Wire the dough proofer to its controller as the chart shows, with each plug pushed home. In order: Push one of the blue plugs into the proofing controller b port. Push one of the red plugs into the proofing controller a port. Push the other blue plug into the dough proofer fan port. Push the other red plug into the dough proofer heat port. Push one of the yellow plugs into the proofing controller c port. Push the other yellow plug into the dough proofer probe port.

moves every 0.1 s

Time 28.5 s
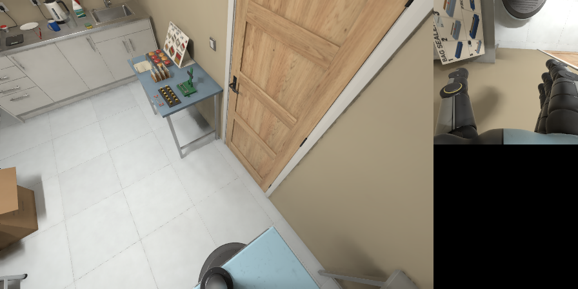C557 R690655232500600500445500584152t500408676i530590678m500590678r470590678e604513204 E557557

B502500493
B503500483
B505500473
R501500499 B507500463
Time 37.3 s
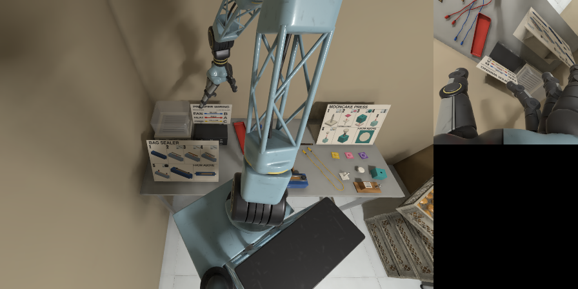C557 R503655421500600500415500447152t500407676i530624657m500590678r470511680e530513335 E468557

Rr500487495
Rr500488494
Rr500488494
Rr500488493
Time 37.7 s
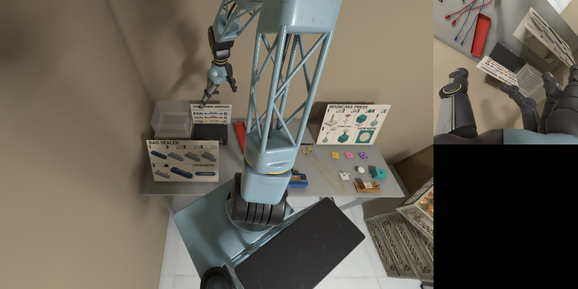C557 R503655421500600500415500447152t500407676i530624657m500590678r470495673e530513335 E468557

Rr500490494
Rr500493495
Rr500496496
Rr500497496
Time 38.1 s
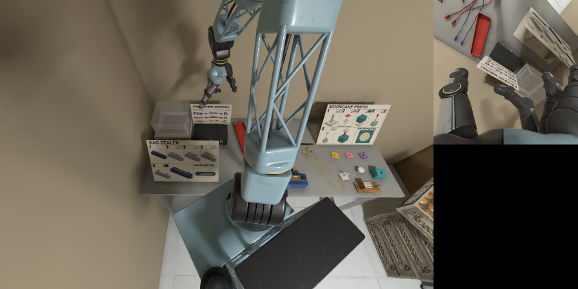C557 R503655421500600500415500447152t500407676i530624657m500590678r470484664e530513335 E468557

Rr500498496
Rr500498496
Rr500498496
Rr500497496
Rr500497496
Rr500498496
Rr500498496
Rr500498496
Rr500498496
Rr500499496
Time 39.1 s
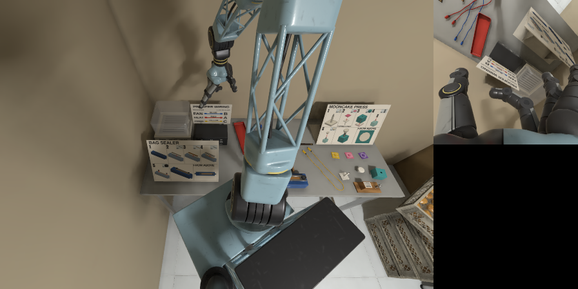C557 R503655421500600500415500447152t500407676i530624657m500590678r470477652e530513335 E468557

Rr500499496
Rr500499496
Rr500499496
Rr500499496
Rr500499496
Rr500499496
Rr500499496
Rr500499496
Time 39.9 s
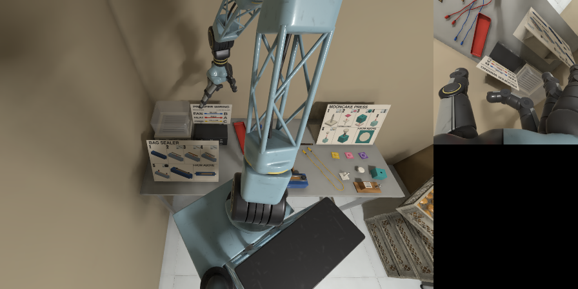C557 R503655421500600500415500447152t500407676i530624657m500590678r470474642e530513335 E468557

Rr500499496
Rr500499496
Rr500499496
Ri500499502r500503503
Ri500491508r500523527
Ri500479516r500558545
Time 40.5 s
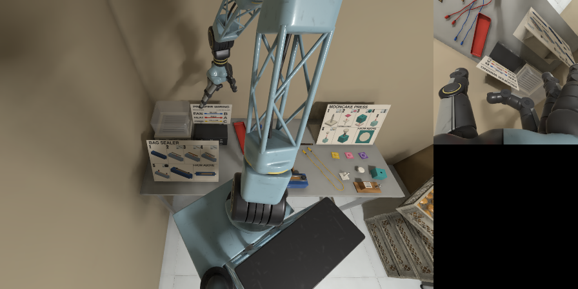C557 R503655421500600500415500447152t500407676i530622659m500590678r470479647e530513335 E468557

Ri500474517r500592537
Ri500478513r500591513
Ri500484507r500559496
Rr500529492
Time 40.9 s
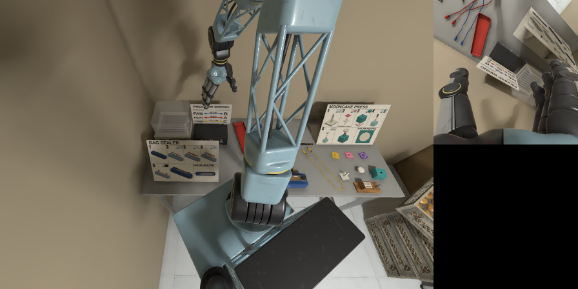C557 R503655421500600500415500447152t500408676i530594677m500590678r470579682e530513335 E468557

Rr500511496
hold
R499500500500499500500t500503500i500497500m500497500r500497500
R497501499499498501500t500507500i500493500m500493500r500493500
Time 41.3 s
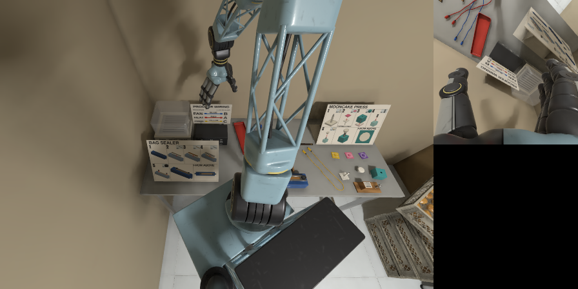C557 R503655421500600500415500447152t500408676i530589678m500589678r470589678e530513335 E468557

R493502499498496501500t500510500i500491500m500491500r500490500
R490502498497494502500t500510500i500490500m500490500r500490500
R487503497496492502500t500509500i500490500m500490500r500490500
R485504496495491502500t500508500i500490500m500490500r500490500
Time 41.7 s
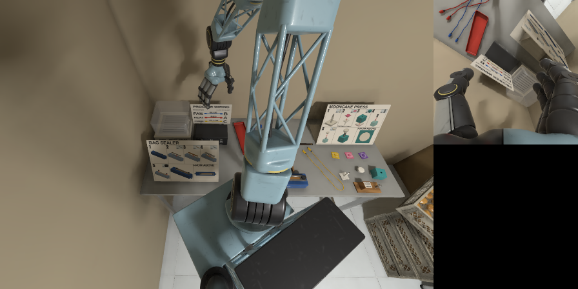C557 R500655420498600496420496441132t500420676i530576678m500576679r470575679e530514337 E468557

R484505495495490503500t500507499i500490499m500490499r500490499
R483506495495490503500t500506499i500489499m500490499r500490499
R483508495495490503500t500507500i500489500m500489500r500490500
R483510494495489503500t500508500i500489500m500489500r500489500
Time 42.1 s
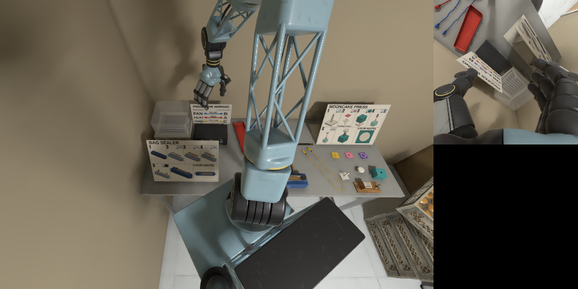C557 R493658418496599489429489430112t500428676i530563678m500563678r470563678e530517343 E468557

R482511495495489503500t500509499i500489500m500489500r500489500
R482512494495490503500t500509500i500489500m500489500r500489500
R482513493495490503500t500510500i500494500m500489500r500495500
R482514492494490504500t500510500i500495500m500495500r500495500
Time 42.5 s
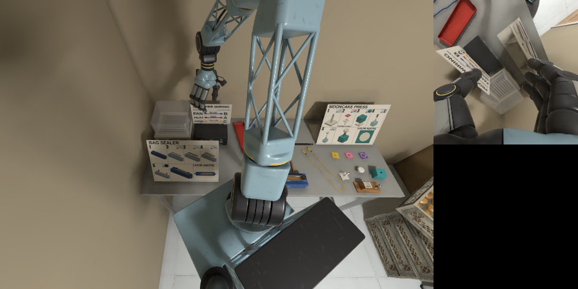C557 R486663416494598481440482422088t500438676i530550678m500550678r470551678e530521350 E468557

R482514492494489503500t500510500i500495500m500496500r500495500
R483515492495489503500t500510500
R481515492495489503500t500501500i500498500m500497500r500498500
R481515490495490503500t500507500i500494500m500494500r500494500
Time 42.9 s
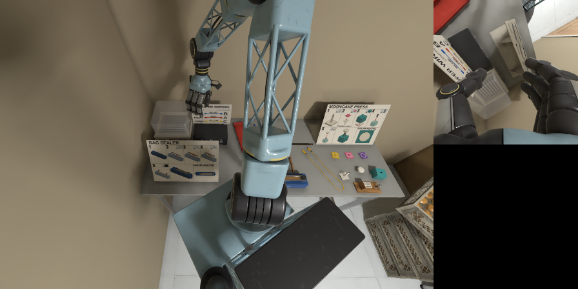C557 R478668412494596473454473415075t500448676i530546678m500546678r470546678e530526357 E468557

R481515490495490503500t500502500i500499500m500499500r500499500
R481516491495490503500t500502500i500499500r500499500
R481517491495490503500t500502500i500502500m500503500r500502500
R480517491495490503500m500502500
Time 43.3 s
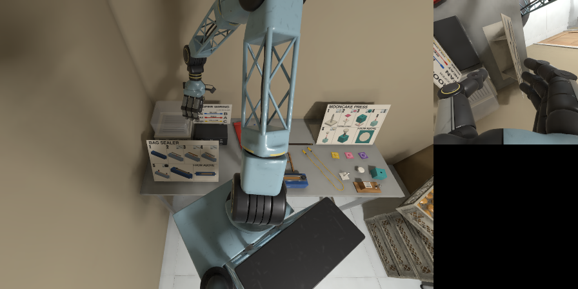C557 R471675408495594465467465412071t500450676i530544678m500545678r470544678e528532366 E468557

R479518490496491503500
R479520490496491503500
R479523489496491503500
R479525488495491503500
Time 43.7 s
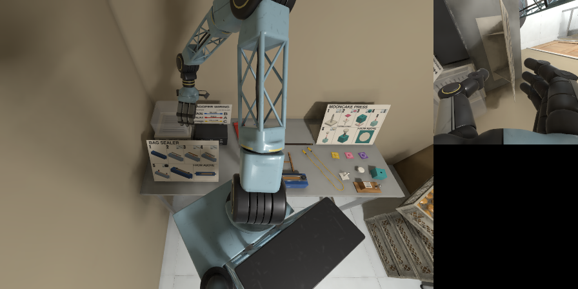C557 R462683404496591459481459411070t500452676i530545678m500545678r470545678e525540374 E468557

R479526486495491503500
R479527486496491503500
R480526486497492502500
R484523488497493502500
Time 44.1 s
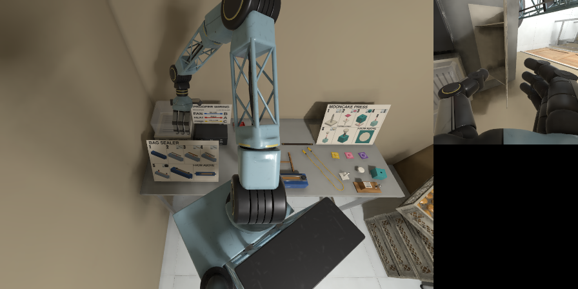C557 R454693398498588453493453412070t500452676i530545678m500545678r470545678e520550382 E468557

R487518490497495502500
R491513493498496501500
R495508496
R497503498
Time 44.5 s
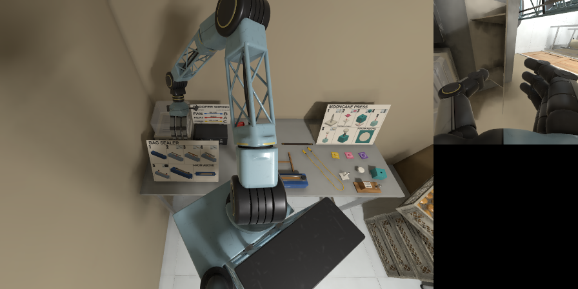C557 R450699395500587450499450413070t500452676i530545678m500545678r470545678e516555386 E468557

hold
hold
hold
R500503498t500502500i500498500m500498500r500498500
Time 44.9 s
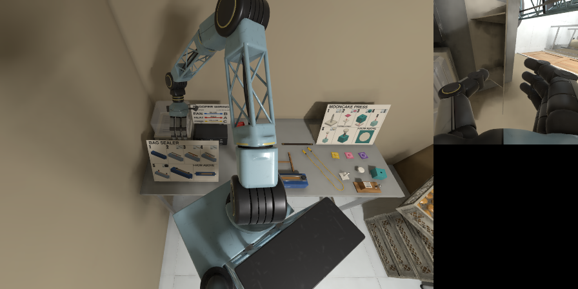C557 R450699395500587450499450413070t500452676i530545678m500545678r470545678e516555386 E468557

R501506496t500505500i500495500m500495500r500495500
R501511494t500509500i500492500m500492500r500491500
R500514493t500511500i500490500m500490500r500489500
R500518490t500512500i500489500m500489500r500489500
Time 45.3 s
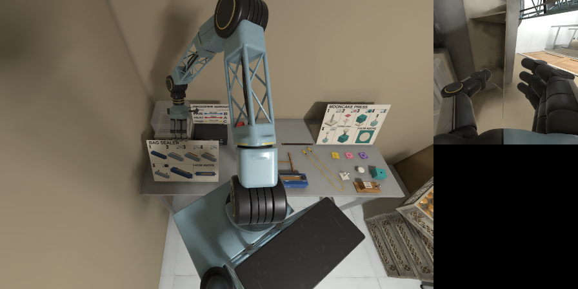C557 R450703393500587450499450413056t500459676i530538678m500538678r470537678e516557387 E468557

R500521489t500512500i500488500m500488500r500489500
R500522487t500503499i500499500m500499500r500499500
R499522487t500510497i500496499m500495499r500495499
R499522487t500503500i500498500m500498500r500497500
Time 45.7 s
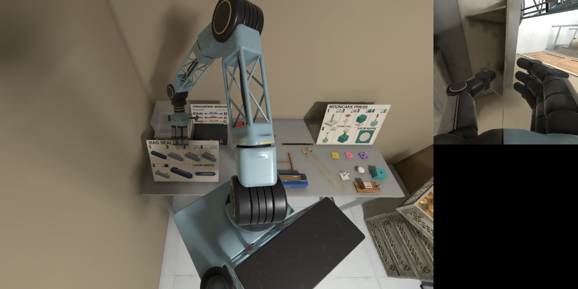C557 R450712388500587450499450413038t500469675i530530678m500530678r470530678e514561389 E468557

R500522487t500502500i500499500m500499500r500499500
R500522486t500509498i500495499m500495499r500495499
R500521487t500501500i500498500m500498500r500498500e492510504
R500519489t500503500m500498500r500498500
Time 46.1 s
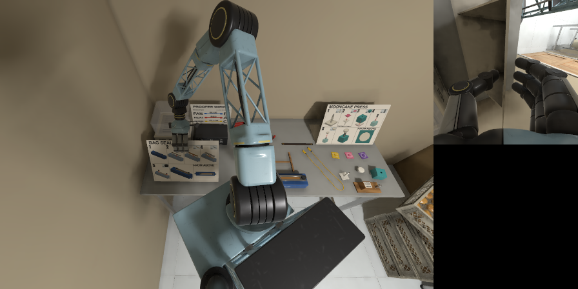C557 R450721383500587450499450413027t500475674i530526677m500526677r470525677e511566392 E468557

R500515490t500508498i500495499m500495499r500495499
R500511493t500498501i500501500m500501500r500501500
R501507496i500500501m500501501
R501504498m500502501r500503501
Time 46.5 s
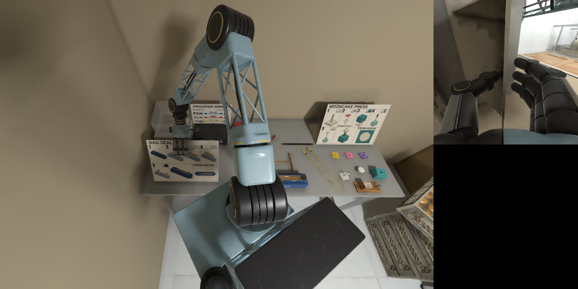C557 R450726380500587450499450413026t500475675i530525677m500525678r470524677e509569393 E468557

hold
R500500500
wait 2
Rt500503500i500496500m500497500r500497500
Rt500504500i500495500m500495500r500495500
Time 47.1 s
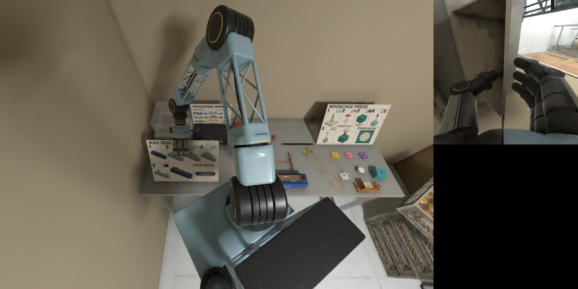C557 R450726380500587450499450413027t500474676i530523678m500524678r470525678e509569393 E468557

Rt500504500i500495500m500495500r500495500
Rt500504500i500495500m500495500r500495500
Rt500504500i500495500m500495500r500495500
Rt500504500i500495500m500495500r500495500
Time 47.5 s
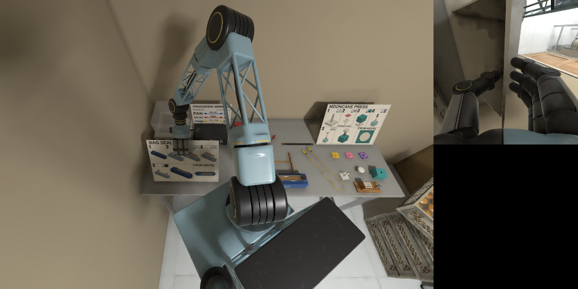C557 R450726380500587450499450413016t500479675i530517678m500518678r470518678e509569393 E468557

Rt500504500i500494500m500495500r500495500
Rt500504500i500494500m500495500r500495500
Rt500504501i500494500m500495500r500495500
Rt500504501i500494500m500495500r500495500
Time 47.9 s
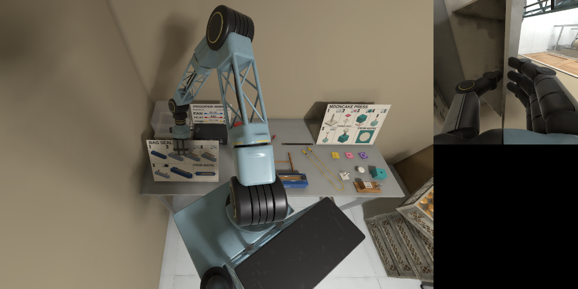C557 R450726380500587450499450413006t500483676i530510678m500512678r470512678e509569393 E468557

Rt500505500i500495500m500495500r500495500
Rt500506500m500495500r500495500
Rt500504498i500497498m500498499r500498499
Rt500512494i500493496m500495497r500495497
Rt500519489i500489494m500491495r500491495
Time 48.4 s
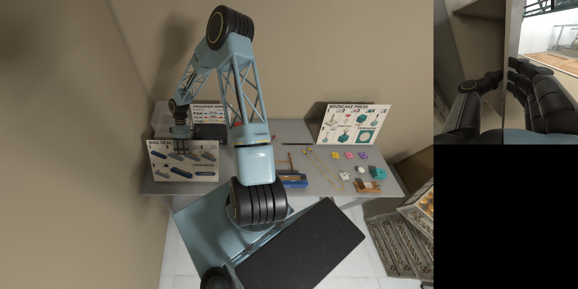C557 R450726380500587450499450413000t500486676i530508678m500509678r470509678e509569393 E468557

Rt500521489i500488494m500491495r500490495
Ri500488495m500491496
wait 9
R500499500
R500498500
R500497500
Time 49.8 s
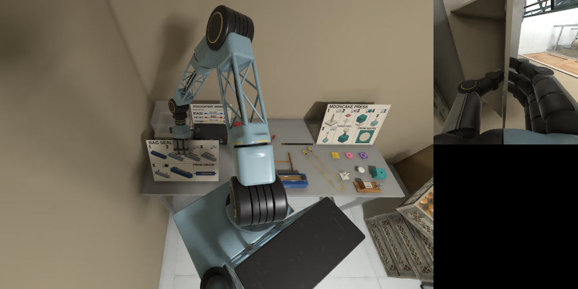C557 R450726380500587450499450413000t500487675i530507678m500508677r470508677e509569393 E468557

R500496500
R500496500
R500496500
R500497500
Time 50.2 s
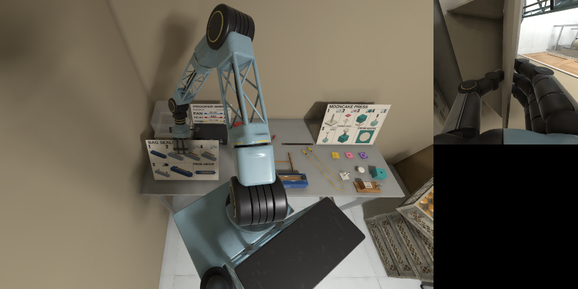C557 R450725380500587450499450413000t500487675i530507678m500508677r470508677e510568393 E468557

R500496500
R500496500
R500495500500500501500
R500496499
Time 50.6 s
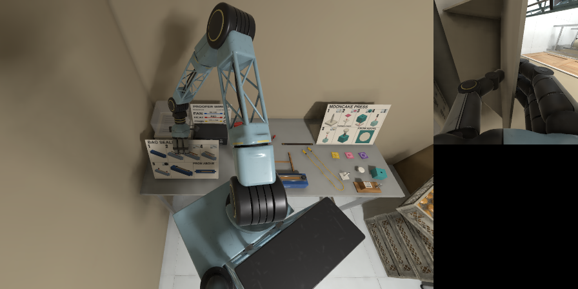C557 R450723380500587450499450413000t500487675i530507678m500508677r470508677e510567392 E468557

R500496499
hold
hold
hold
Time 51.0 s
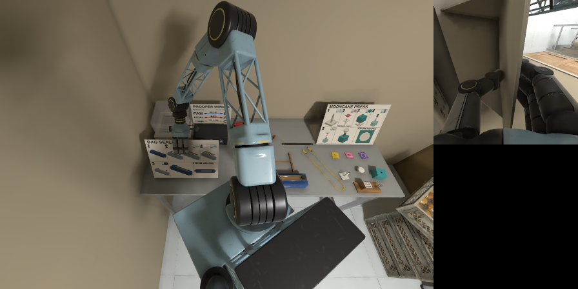C557 R450723379500587450499450413000t500487675i530507678m500508677r470508677e511566392 E468557

R500496500
R500493499
R500490497
R501489495
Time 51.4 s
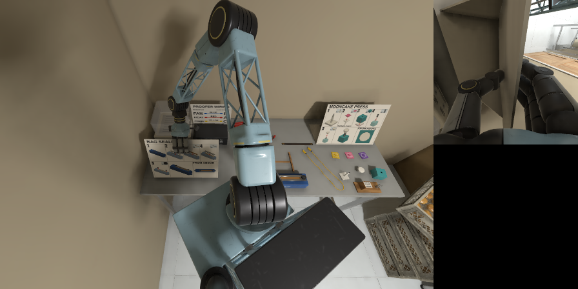C557 R450721379500587450499450413000t500487675i530507678m500508677r470508677e511565391 E468557

R501490494
R501493491
R500496487
R500497484
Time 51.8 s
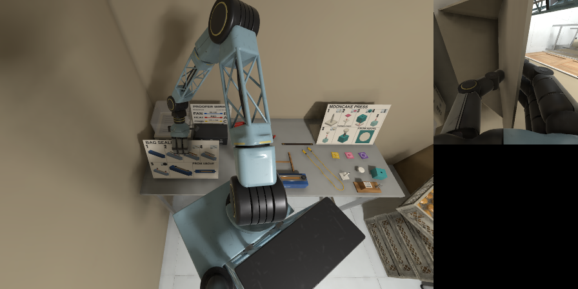C557 R450718375500587450499450413000t500487675i530507678m500508677r470508677e511562389 E468557

R499497483
R500498481
R499498482
R499499482
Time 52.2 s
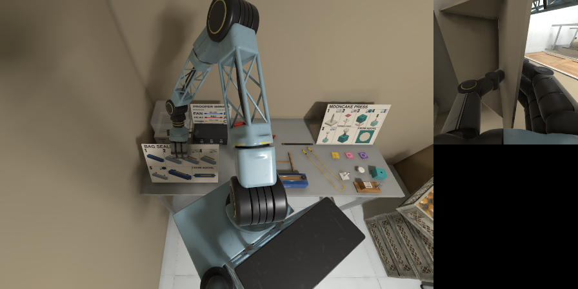C557 R450717368500587450499450413000t500487675i530507678m500508677r470508677e510560388 E468557

R499498483
R499498483
R499498483e493495496
R500499484
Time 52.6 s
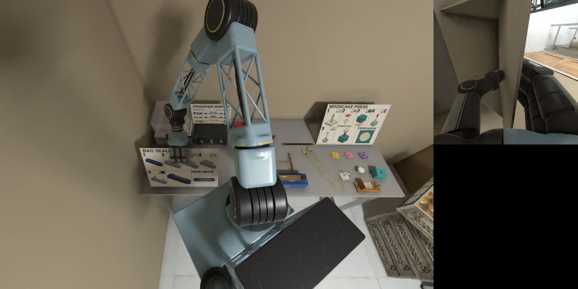C557 R449717361500587450499450413000t500487675i530507678m500508677r470508677e508558386 E468557

R500500484
R501500485
R500500486
R500500488
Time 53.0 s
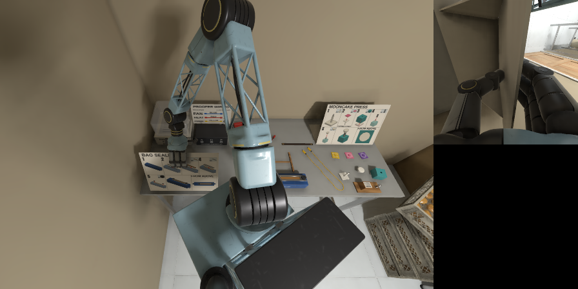C557 R450718355500587450499450413000t500487675i530507678m500508677r470509677e507557385 E468557

R500500491
R501500494
hold
hold
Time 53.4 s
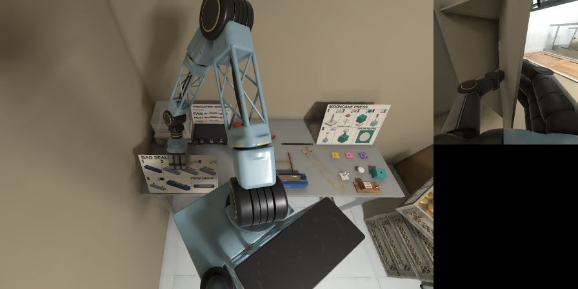C557 R450718352500587450499450413000t500487675i530507678m500508677r470509677e506557385 E468557

Rt500519491i500487494
hold
hold
hold
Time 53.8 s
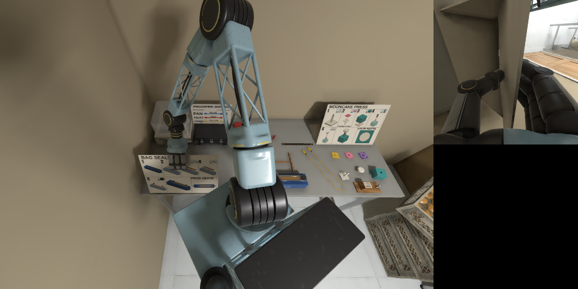C557 R450718352500587450499450413000t500487675i530507678m500508677r470509677e506557385 E468557

R500500500
R500501500
R500503500
R500504500
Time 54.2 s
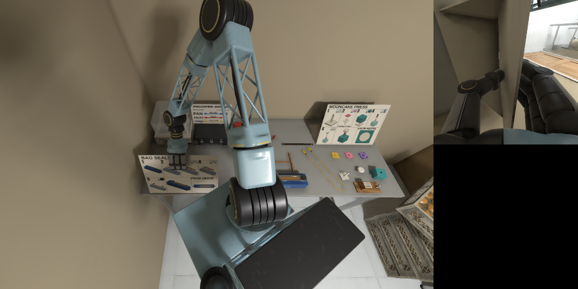C557 R450719352500587450499450413000t500487675i530507678m500508677r470509677e506557385 E468557

R500505500
R500505500
R500504501
R500504501
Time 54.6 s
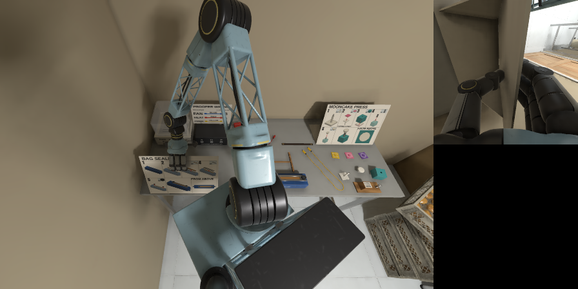C557 R450721352500587450499450413000t500487675i530507678m500508677r470509677e505559387 E468557

R500504501
R501504500
R501503500
R501503501
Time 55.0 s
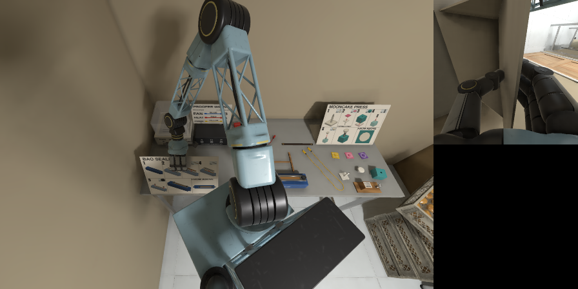C557 R450723353500587450499450413000t500487675i530507678m500508677r470509677e505561387 E468557

R500502502
R500502503
R500502504
R500502505
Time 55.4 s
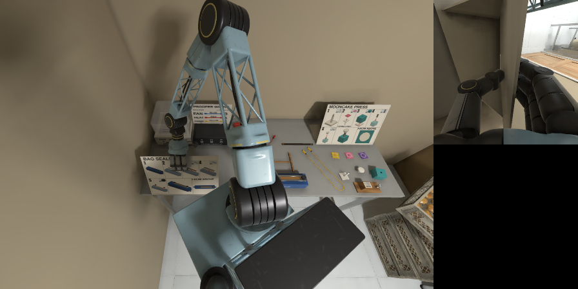C557 R450724354500587450499450413000t500487675i530507678m500508677r470509677e504562388 E468557

R500501506
R500501506
R500502505
R500502504
